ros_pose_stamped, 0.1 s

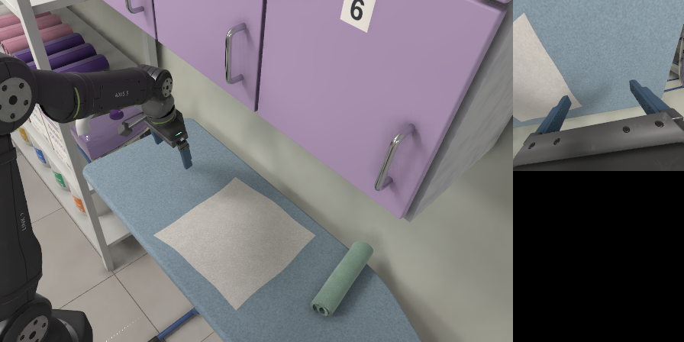R 224 478 996, 11 12 -99, -73 68 0, 110. Camera 424 -324 1770, 2 70 -72, 100 4 6
pose: {position: {x: 0.2242, y: 0.4779, z: 0.9957}, orientation: {x: -0.400, y: 0.913, z: 0.031, w: 0.073}}
gripper: {position: 0.1100}

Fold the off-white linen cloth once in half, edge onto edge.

pose: {position: {x: 0.2664, y: 0.4417, z: 0.9827}, orientation: {x: -0.401, y: 0.914, z: 0.024, w: 0.056}}
